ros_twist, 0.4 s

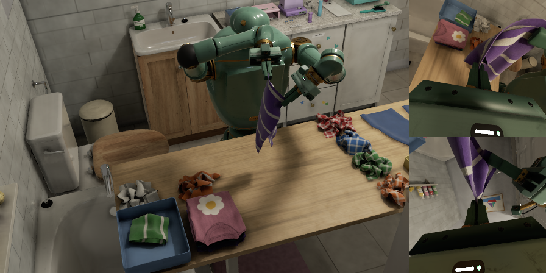R 525 -89 482, 93 -25 -28, 26 97 0, 3. L 579 -46 396, -12 -73 -67, -98 0 17, 2. Base. Camera 1736 -583 1243, -77 16 -62, 26 96 -7

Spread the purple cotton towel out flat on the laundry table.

right_twist: {linear: {x: -0.002, y: 0.028, z: 0.068}, angular: {x: 0.00, y: 0.00, z: 0.00}}
right_gripper: {position: 0.003}
left_twist: {linear: {x: -0.001, y: 0.027, z: 0.070}, angular: {x: 0.00, y: 0.00, z: 0.00}}
left_gripper: {position: 0.003}
cmd_vel: {linear: {x: 0.000, y: 0.000}, angular: {z: 0.000}}
